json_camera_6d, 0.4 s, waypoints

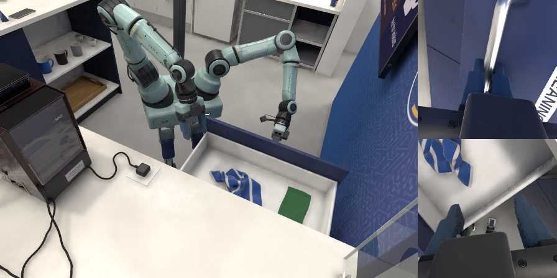R -51 -27 969, 16 86 48, -78 41 -47, 66. L 282 60 1201, -37 92 -12, -18 -20 -96, 12. Camera 1728, 8 -69 -72
{"right": {"position": [-0.051, -0.027, 0.969], "rotation": [0.606, 0.302, -0.736, -0.779, 0.410, -0.474], "gripper": 0.066}, "left": {"position": [0.282, 0.060, 1.201], "rotation": [0.909, 0.338, -0.243, -0.183, -0.201, -0.962], "gripper": 0.012}}

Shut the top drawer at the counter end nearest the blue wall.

{"right": {"position": [-0.062, -0.037, 0.963], "rotation": [0.607, 0.303, -0.735, -0.779, 0.410, -0.475], "gripper": 0.066}, "left": {"position": [0.277, 0.059, 1.201], "rotation": [0.908, 0.348, -0.233, -0.171, -0.200, -0.965], "gripper": 0.000}}
